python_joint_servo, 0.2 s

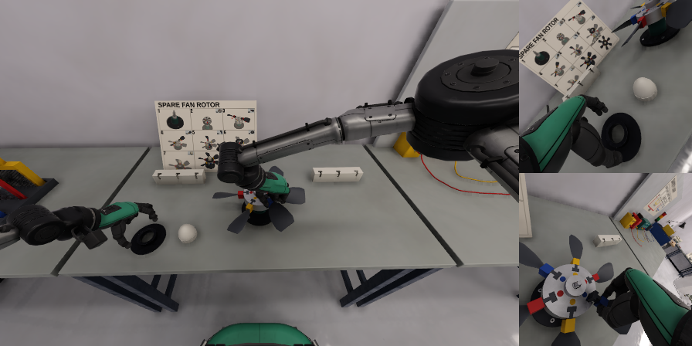R joints 107 9 -115 99 82 -98 146, 433 -31 124, -5 -2 -100, 51 -86 -1, 2, tips 15 35 124, 16 59 125, 7 45 63, -10 43 56, -22 42 51. L joints 101 102 -123 124 67 -32 10, 378 357 57, 0 -1 -100, -94 34 -1, 78, tips 15 -1 124, 24 -92 125, 6 -95 125, -10 -41 65, -22 -39 59. Torso joints 296. Base. Head 0 39. Camera 118 0 536, 73 0 -69, 0 -100 0
right.servo_j([1.869, 0.162, -2.009, 1.725, 1.423, -1.704, 2.544])
right.gripper.move(0.002)
right.move_thumb(0.015, 0.035, 0.124)
right.move_index(0.016, 0.059, 0.125)
right.move_middle(0.007, 0.045, 0.063)
right.move_ring(-0.010, 0.043, 0.056)
right.move_little(-0.022, 0.042, 0.051)
left.servo_j([1.762, 1.777, -2.150, 2.160, 1.173, -0.557, 0.170])
left.gripper.move(0.078)
left.move_thumb(0.015, -0.001, 0.124)
left.move_index(0.024, -0.092, 0.125)
left.move_middle(0.006, -0.095, 0.125)
left.move_ring(-0.010, -0.041, 0.065)
left.move_little(-0.022, -0.039, 0.059)
torso.move(0.296)
base.move(0.000, 0.000, 0.000)
head.move(0.001, 0.681)

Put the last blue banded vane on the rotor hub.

right.servo_j([1.868, 0.162, -2.010, 1.725, 1.422, -1.703, 2.545])
right.gripper.move(0.000)
right.move_thumb(0.020, 0.066, 0.109)
right.move_index(0.022, 0.028, 0.108)
right.move_ring(-0.010, 0.044, 0.055)
right.move_little(-0.021, 0.041, 0.052)
left.gripper.move(0.075)
left.move_thumb(0.015, -0.002, 0.124)
left.move_middle(0.006, -0.092, 0.125)
left.move_little(-0.021, -0.039, 0.059)
